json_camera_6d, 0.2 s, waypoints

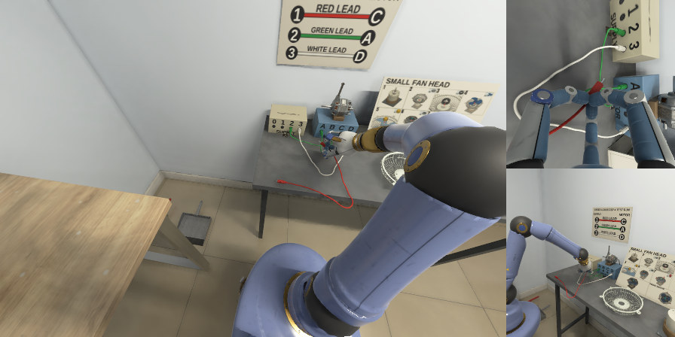R 303 -90 698, -29 -3 96, 64 -75 18, 2, tips 0 -11 132, 5 2 130, -8 6 133. Base. Camera 1351, 0 -64 -76
{"arm": {"position": [0.303, -0.090, 0.698], "rotation": [-0.708, -0.666, -0.236, 0.642, -0.746, 0.176], "gripper": 0.002, "thumb": [0.000, -0.011, 0.132], "index": [0.005, 0.002, 0.130], "middle": [-0.008, 0.006, 0.133]}, "base": [0.000, 0.000, 0.000]}

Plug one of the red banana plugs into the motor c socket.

{"arm": {"position": [0.344, -0.109, 0.715], "rotation": [-0.595, -0.789, -0.154, 0.794, -0.607, 0.040], "gripper": 0.000, "thumb": [0.000, -0.007, 0.130], "index": [0.002, 0.001, 0.128], "middle": [0.000, 0.000, 0.127]}, "base": [0.000, 0.000, 0.000]}
